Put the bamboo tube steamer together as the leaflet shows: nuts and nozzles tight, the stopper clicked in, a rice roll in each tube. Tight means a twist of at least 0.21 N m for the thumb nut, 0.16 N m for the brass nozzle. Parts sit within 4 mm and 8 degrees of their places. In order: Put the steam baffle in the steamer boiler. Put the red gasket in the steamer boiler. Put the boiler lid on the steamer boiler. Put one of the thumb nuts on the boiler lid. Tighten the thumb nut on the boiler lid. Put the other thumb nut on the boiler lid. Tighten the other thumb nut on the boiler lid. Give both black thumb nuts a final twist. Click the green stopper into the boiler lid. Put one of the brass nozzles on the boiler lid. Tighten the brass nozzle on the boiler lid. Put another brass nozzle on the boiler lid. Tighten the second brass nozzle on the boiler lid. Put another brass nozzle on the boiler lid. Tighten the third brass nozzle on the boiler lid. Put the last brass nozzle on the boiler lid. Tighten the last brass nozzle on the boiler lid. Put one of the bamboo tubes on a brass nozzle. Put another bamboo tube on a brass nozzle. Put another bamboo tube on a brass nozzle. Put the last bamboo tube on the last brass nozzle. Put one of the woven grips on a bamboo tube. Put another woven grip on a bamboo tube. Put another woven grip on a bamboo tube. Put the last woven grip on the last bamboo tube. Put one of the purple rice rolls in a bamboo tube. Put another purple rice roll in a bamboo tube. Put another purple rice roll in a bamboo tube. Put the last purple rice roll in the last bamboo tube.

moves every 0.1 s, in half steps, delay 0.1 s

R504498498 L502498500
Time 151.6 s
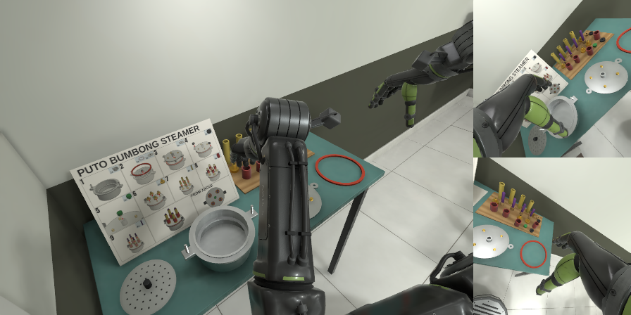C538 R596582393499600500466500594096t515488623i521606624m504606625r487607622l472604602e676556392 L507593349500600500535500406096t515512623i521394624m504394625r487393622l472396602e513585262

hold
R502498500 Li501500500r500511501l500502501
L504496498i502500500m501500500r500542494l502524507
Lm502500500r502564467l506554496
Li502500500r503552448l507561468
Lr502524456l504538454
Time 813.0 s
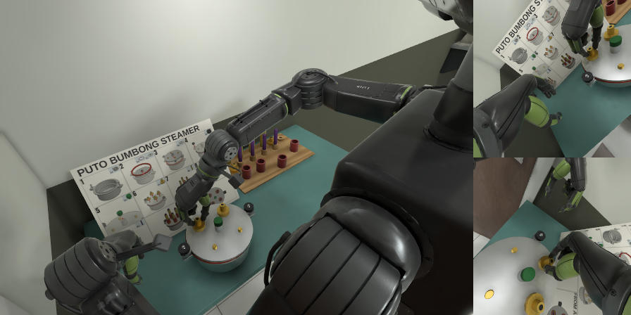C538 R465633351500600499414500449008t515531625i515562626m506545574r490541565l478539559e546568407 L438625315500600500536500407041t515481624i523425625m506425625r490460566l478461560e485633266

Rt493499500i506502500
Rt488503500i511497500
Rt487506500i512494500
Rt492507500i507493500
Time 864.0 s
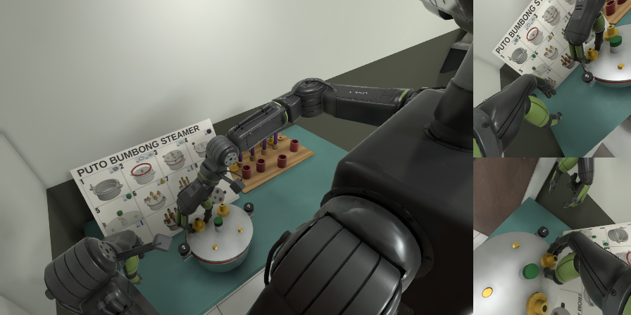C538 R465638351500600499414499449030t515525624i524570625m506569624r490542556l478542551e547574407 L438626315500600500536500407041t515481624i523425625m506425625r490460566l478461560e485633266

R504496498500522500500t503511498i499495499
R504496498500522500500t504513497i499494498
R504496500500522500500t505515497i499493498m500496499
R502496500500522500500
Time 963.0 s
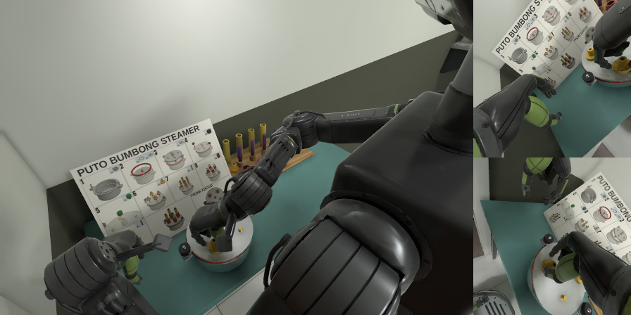C538 R476634333500600498405501531014t515526625i516567626m507544574r490540566l478539560e540591392 L438626315500600500536500407041t515481624i523425625m506425625r490460566l478461560e484634266

R504484500500496500500
R504482502500492500500t500498500i500502500
R504486504500480500500
R504492502500470500500t500498500i500502500
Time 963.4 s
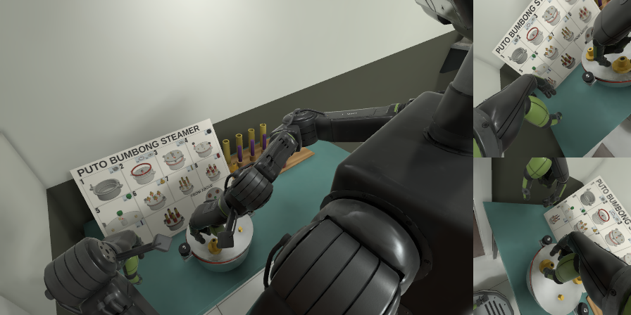C538 R476631333500600498404501529017t515524625i515569626m507544574r490540566l478539560e540589393 L438626315500600500536500407041t515481624i523425625m506425625r490460566l478461560e484634266

R504494502500464502500
R504494502500462502500t500498500i500502500
R504494502500464500500
R504494502500464500500t500498500i500501500
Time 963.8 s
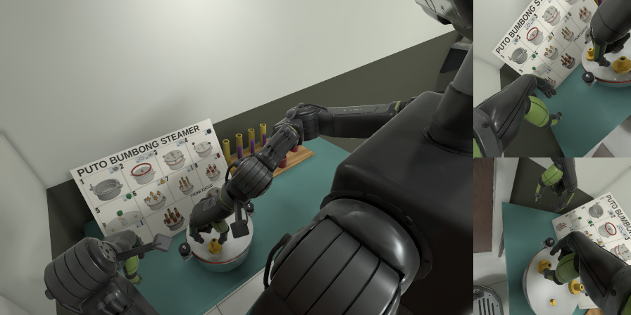C538 R476630333500600499400500504020t514522625i515571626m507544574r490540566l478539560e543588398 L438626315500600500536500407041t515481624i523425625m506425625r490460566l478461560e484634266

R504494502500464500500i500501500
R506496504500464500500i500502500e513486521
R506496504498462502500
R504496502498462502500t501498500
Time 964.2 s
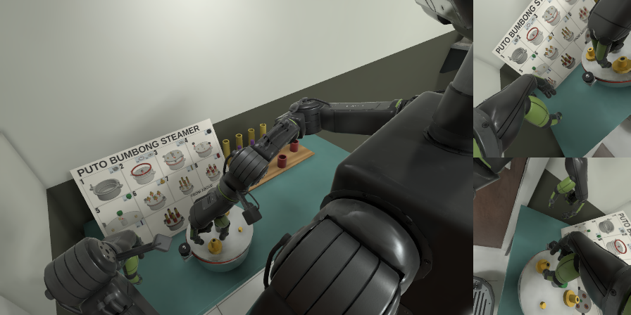C538 R477629334501600499403500477022t514521624i515573626m507544574r490540566l478539560e545586402 L438626315500600500536500407041t515481624i523425625m506425625r490460566l478461560e484634266

R504494502500464500500i500501500
R504494504500464500500i500501500
R504494504500464500500t500499500i500501500
R506494504500464500500t500498500i500502500
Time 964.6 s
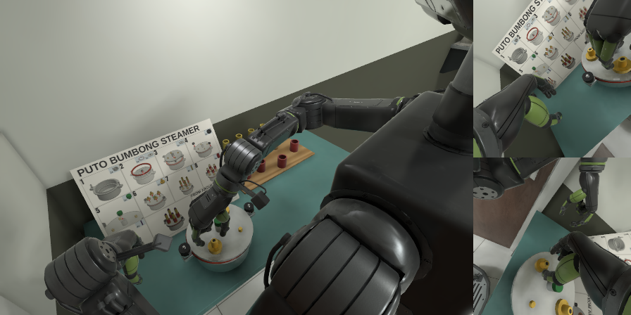C538 R477629334501600499413500451025t515519624i515574626m507544574r490540566l478539560e548583405 L438626315500600500536500407041t515481624i523425625m506425625r490460566l478461560e484634266

R506496502500466500500
R504496502500470502500
R504494502500476502500
R504496502500484500500
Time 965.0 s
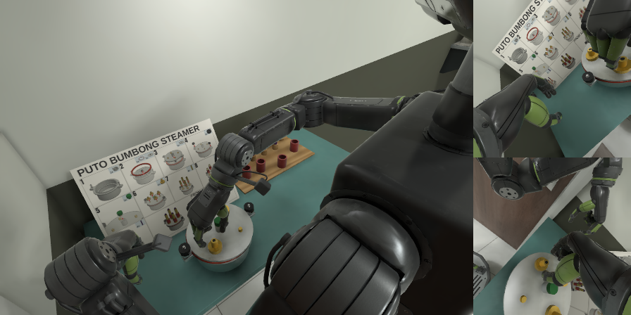C538 R478628335500600499428500431027t515518624i515576626m507544574r490540566l478539560e548583406 L438626315500600500536500407041t515481624i523425625m506425625r490460566l478461560e484634266

R504498500500492500500
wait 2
R504498500
Rt500497501i501505501m499500505
Rt500488501i503513501m499501521
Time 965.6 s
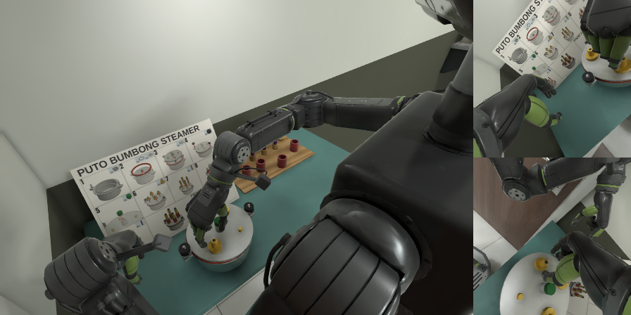C538 R478628335500600499433500425028t515518624i515576626m507544574r490540566l478539560e548583406 L438626315500600500536500407041t515481624i523425625m506425625r490460566l478461560e484634266

Rt500478500i505523500m498522542
Rt500476498i506523498m500555544
Rt500481497i506513498m501554529
Rt500490498i504507498m502541509
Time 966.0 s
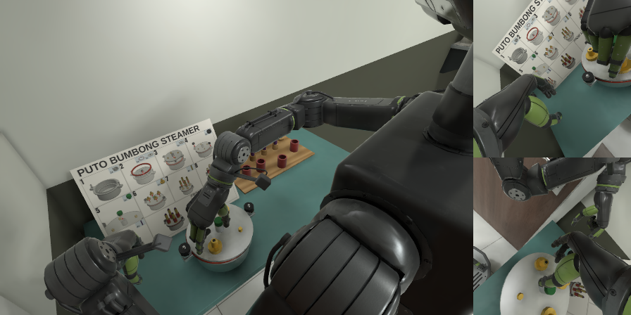C538 R478628335500600499433500425069t515498625i520599626m504564616r490540566l478539560e548583406 L438626315500600500536500407041t515481624i523425625m506425625r490460566l478461560e484634266

Rm501518500
hold
hold
Rt500502500i500496501m500499500
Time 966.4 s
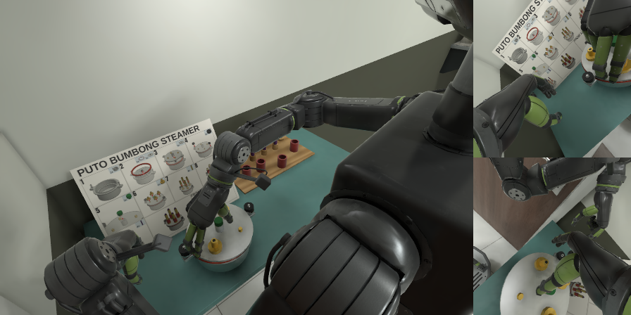C538 R478628335500600499433500425096t515488623i524605624m506605625r490540566l478539560e548583406 L438626315500600500536500407041t515481624i523425625m506425625r490460566l478461560e484634266

Rt500506502i500493502m500496501r500500498l501501499
R502500500t500509501i500492501m500495500r500500499l501500500
R502502500t500514501i500488500m500490500
R504502500500498500500t500512500i500490500m500489500r500500501
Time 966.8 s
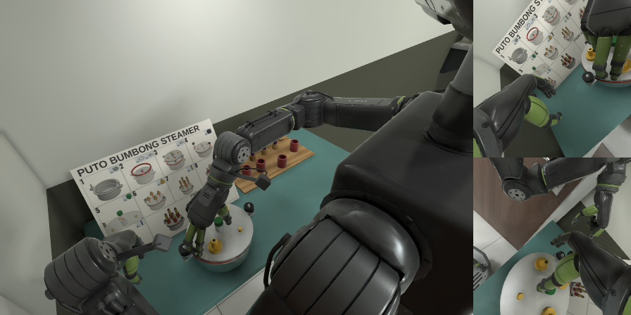C538 R478628335500600499433500425089t515495625i524597626m506602626r490540565l479539559e548583406 L438626315500600500536500407041t515481624i523425625m506425625r490460566l478461560e484634266

R504502500t500511500i500490500m500488500
R502502500t500511500i500489500m500488500
R500502500t500506500i500490500m500488500
R500504500t500505500i500497500m500490500
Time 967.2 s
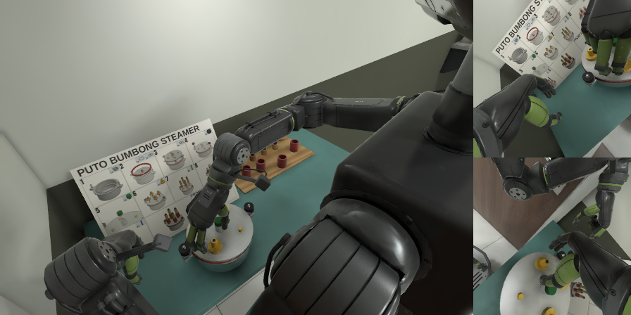C538 R478629335500600499434500425060t515510625i524583626m506586625r490540566l479539560e548583406 L438626315500600500536500407041t515481624i523425625m506425625r490460566l478461560e484634266

R502508500t500503500i500496500m500495500
R502514500t500503500m500497500
R502516500t500503500
R502516500t500503499m500497499r500500499e500504498
